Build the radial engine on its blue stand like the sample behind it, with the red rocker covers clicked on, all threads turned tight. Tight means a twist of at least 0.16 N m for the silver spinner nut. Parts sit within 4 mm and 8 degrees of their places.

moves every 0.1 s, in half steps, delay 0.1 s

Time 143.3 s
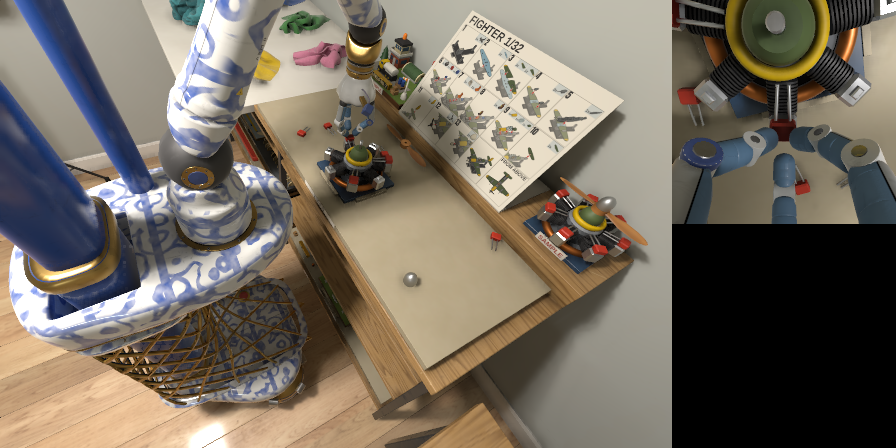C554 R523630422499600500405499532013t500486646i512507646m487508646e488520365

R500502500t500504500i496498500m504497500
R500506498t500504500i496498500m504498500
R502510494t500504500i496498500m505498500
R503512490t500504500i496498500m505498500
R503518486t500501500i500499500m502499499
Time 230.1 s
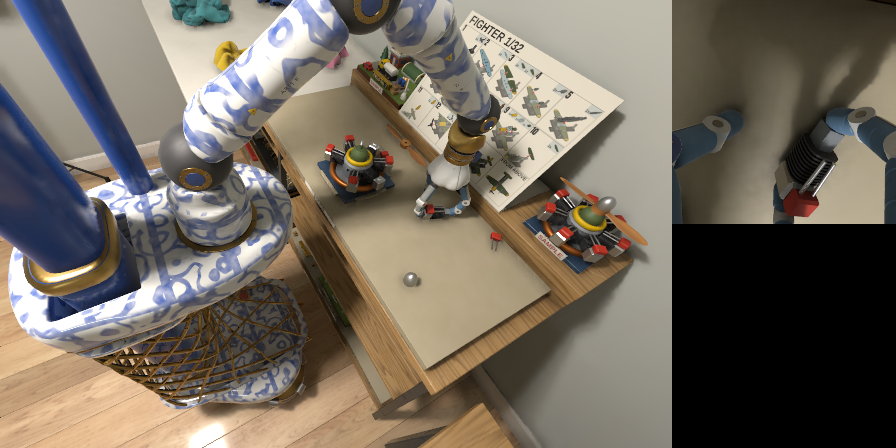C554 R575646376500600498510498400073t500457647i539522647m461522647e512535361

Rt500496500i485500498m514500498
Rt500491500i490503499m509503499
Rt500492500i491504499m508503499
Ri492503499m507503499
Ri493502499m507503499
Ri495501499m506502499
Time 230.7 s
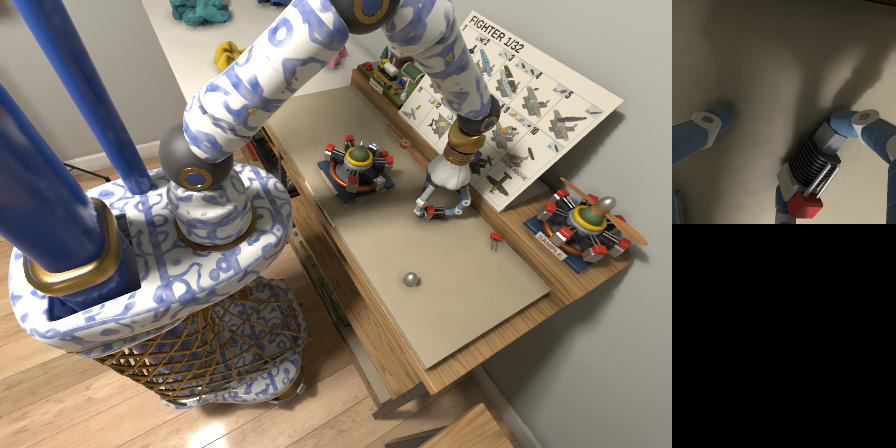C554 R575646376500600498510498401082t500448647i540526646m460525646e512535361

Ri496501499m505501499
Ri496501500m504501500
Ri497501500m503500500
Ri498500500m502500500
R500498498i499500500m501500500
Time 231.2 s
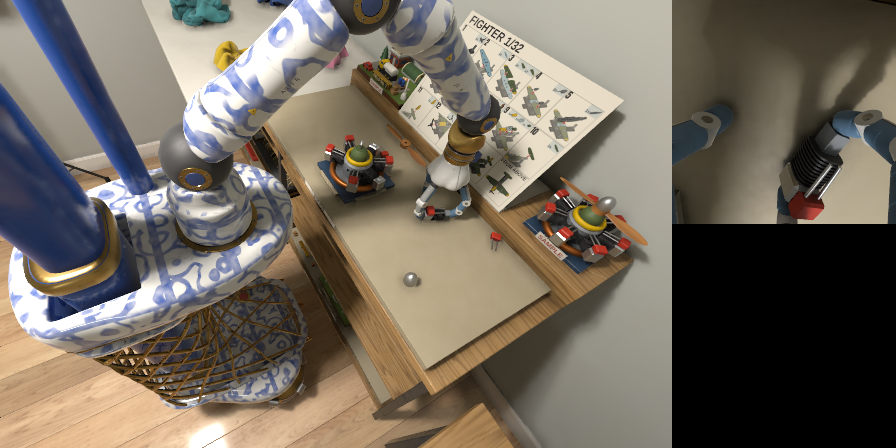C554 R575646376500600498510498400084t500448647i540527646m460527646e512535361

R500480498i500499500
R498460500t500499500i501500500m499500501
R494442504t500498500i503500501m497501501
R487432509i504501501m496500501
R462436523502504500500i504500500m496500500e454464495
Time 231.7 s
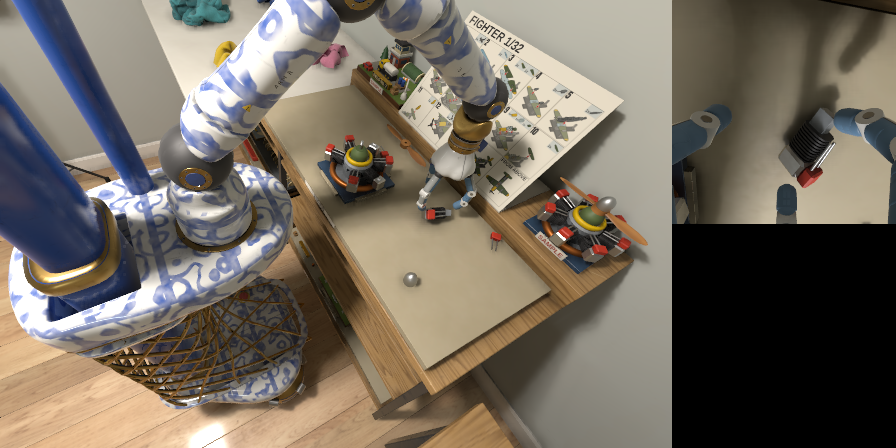C554 R574637376500600498510498401087t500447647i543527647m457527647e508532360

R435446537502508502500i503500500
R418456548502510502500
R410468556502510502500
R406478555502512502500m499500500
R406486555502514502500
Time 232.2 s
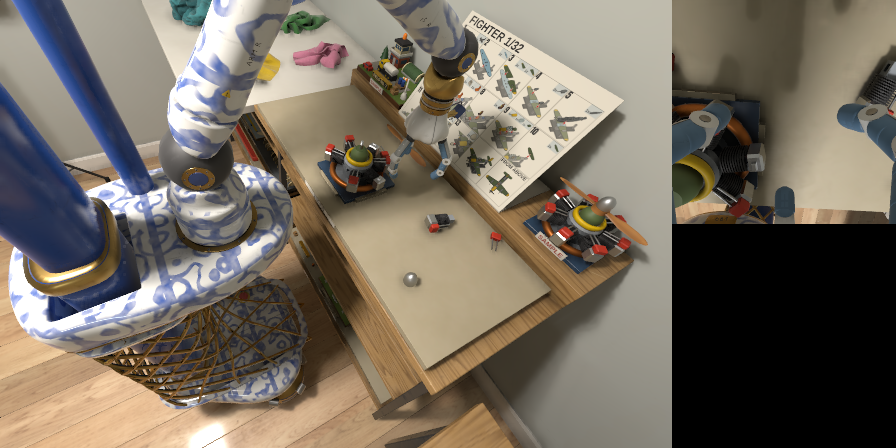C554 R555624388500600500502500400092t500446647i546527647m454527647e492521361

R408494555500512502500
R414502552500508502500
R435510539
R458516525502502502500
R479512513
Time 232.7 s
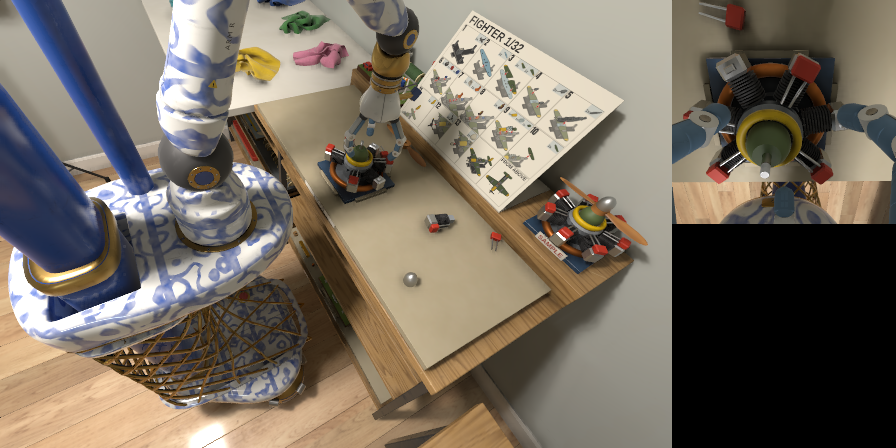C554 R534624400500600500494500400092t500446647i546527647m454527647e478516363

hold
R500500500500500500500
R500500500
hold
R500502500
R496516502
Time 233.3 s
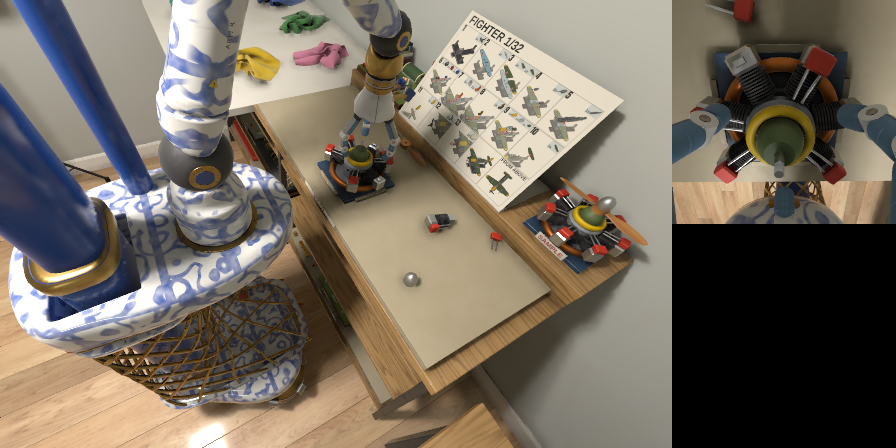C554 R531626402500600500494500400092t500446647i546527647m454527647e477516363

R494530504
R496534504
R498532502
R500528500
R500522500
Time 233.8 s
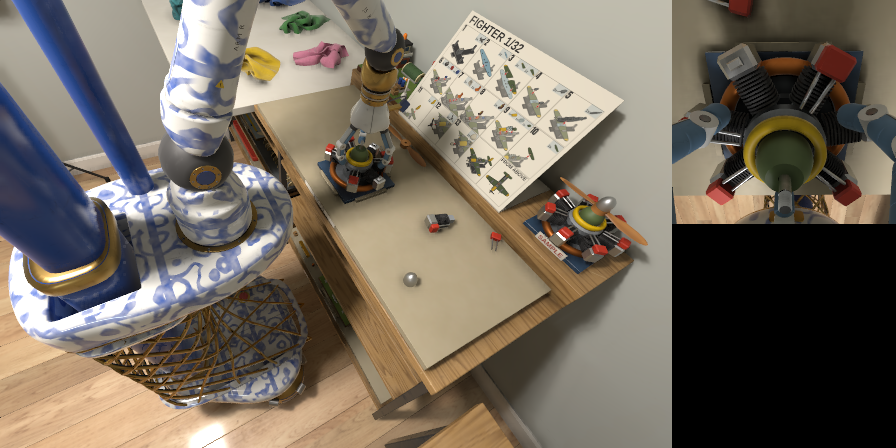C554 R530633402499600500494500400092t500446647i546527647m454527647e481517365

R500512500
hold
hold
Rt500503500i498499500m502499500
Rt500508500i493496500m507496500
Rt500512500i490494500m510494500
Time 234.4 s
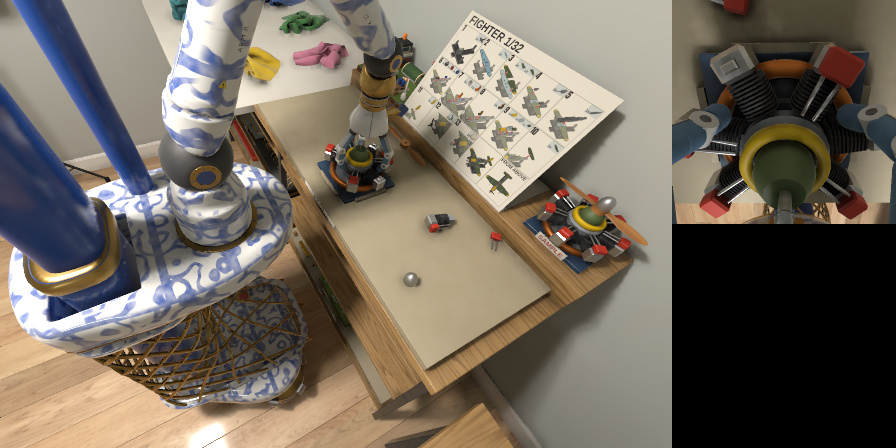C554 R530636402500600500494500400090t500448647i546527647m454527647e482518366

Rt500512500i490494500m510494500
Rt500511500i490494500m498501500
Rt500500499i498499499m503498499
Rt500501499i496497498m509495498
Rt500505498i491494497m516490497
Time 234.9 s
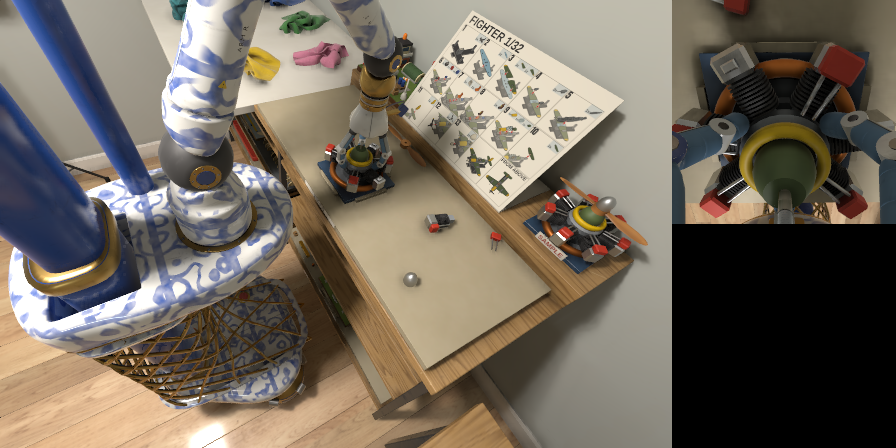C554 R530636402500600500494500400070t500461647i534520647m457525647e482518366

Rt500509498i489493497m517490497
hold
Rt500506499i489495497
Rm517491497
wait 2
R502496502
R500494502
R500490502
R502486502
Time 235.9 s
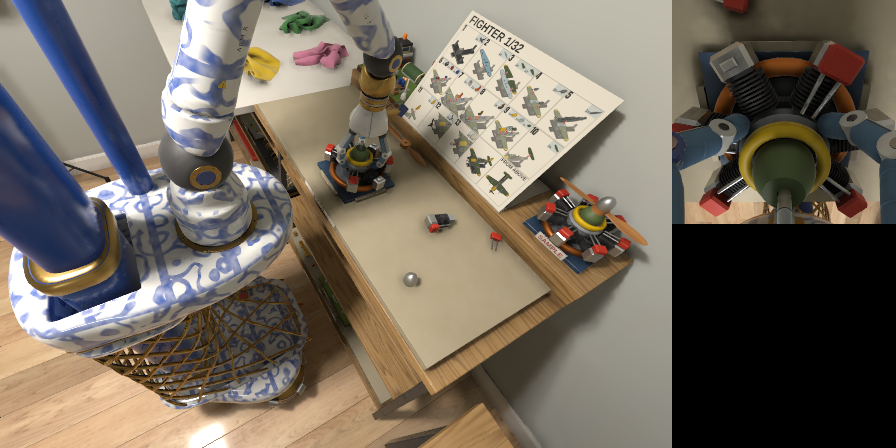C554 R530635402499600500494500400066t500462646i533518646m459524647e482518366

R502482500
R502478500i489496497
R500474502
R500474502m516491497
R502474500
